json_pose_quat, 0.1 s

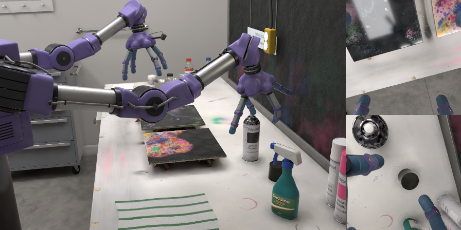R 840 -458 221, 31 -7 -95, -22 -98 0, 88, tips 0 -54 179, 143 0 160, 0 54 179, -146 0 157. L 793 152 305, 5 -12 -99, -11 -99 11, 195, tips 0 110 179, 110 0 179, 0 -110 179, -110 0 179. Camera -296 -1204 692, 64 69 -33, 73 -69 -3
{"right": {"position": [0.840, -0.458, 0.221], "rotation": [0.019, 0.981, -0.107, 0.161], "gripper": 0.088, "thumb": [0.000, -0.054, 0.179], "index": [0.143, 0.000, 0.160], "middle": [0.000, 0.054, 0.179], "ring": [-0.146, 0.000, 0.157]}, "left": {"position": [0.793, 0.152, 0.305], "rotation": [0.058, 0.996, -0.056, 0.028], "gripper": 0.195, "thumb": [0.000, 0.110, 0.179], "index": [0.110, 0.000, 0.179], "middle": [0.000, -0.110, 0.179], "ring": [-0.110, 0.000, 0.179]}}

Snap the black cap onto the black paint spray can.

{"right": {"position": [0.829, -0.504, 0.200], "rotation": [0.026, 0.975, -0.145, 0.169], "gripper": 0.089, "index": [0.147, 0.000, 0.156], "middle": [0.000, 0.055, 0.179]}}
